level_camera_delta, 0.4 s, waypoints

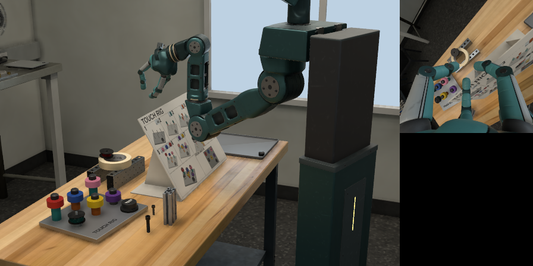R -171 453 1874, -44 85 30, 87 49 -11, 34, tips 0 -25 152, 22 13 152, -22 13 152. Base. Camera 780, 0 31 95, 100 1 0

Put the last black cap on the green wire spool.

R613535591507520493501t500500500i501500500m500500500 B500500500
